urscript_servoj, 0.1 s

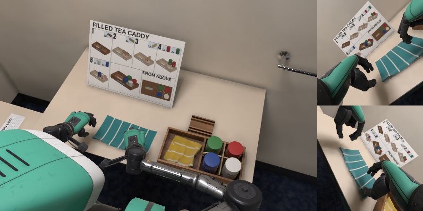R joints 73 49 -95 134 14 -66 68, 412 -35 65, 24 1 -97, 85 48 21, 44, tips 15 17 124, 24 76 125, 6 77 125, -10 40 66, -22 39 59. L joints 60 69 -81 141 12 -68 77, 421 154 78, 24 0 -97, -96 14 -24, 26, tips 15 -26 125, 23 -68 125, 6 -68 125, -10 -40 66, -22 -39 60. Torso joints 249. Base. Camera -45 -282 1072, 54 17 -82, 30 -95 0
servoj([1.2704, 0.8613, -1.6563, 2.3350, 0.2525, -1.1565, 1.1928]) # right
rq_move(138) # right
set_thumb([0.015, 0.017, 0.124]) # right
set_index([0.024, 0.076, 0.125]) # right
set_middle([0.006, 0.077, 0.125]) # right
set_ring([-0.010, 0.040, 0.066]) # right
set_little([-0.022, 0.039, 0.059]) # right
servoj([1.0399, 1.2079, -1.4110, 2.4577, 0.2075, -1.1808, 1.3359]) # left
rq_move(185) # left
set_thumb([0.015, -0.026, 0.125]) # left
set_index([0.023, -0.068, 0.125]) # left
set_middle([0.006, -0.068, 0.125]) # left
set_ring([-0.010, -0.040, 0.066]) # left
set_little([-0.022, -0.039, 0.060]) # left
set_torso([0.249])
set_base([0.000, 0.000, 0.0000])

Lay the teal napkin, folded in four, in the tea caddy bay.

servoj([1.3395, 0.8505, -1.6540, 2.2727, 0.4363, -1.0378, 1.0231]) # right
set_little([-0.021, 0.039, 0.059]) # right
servoj([1.0927, 1.2464, -1.3679, 2.4136, 0.3857, -1.1275, 1.2483]) # left
set_index([0.023, -0.068, 0.126]) # left
set_little([-0.021, -0.039, 0.060]) # left
set_base([0.000, 0.000, -0.0001])
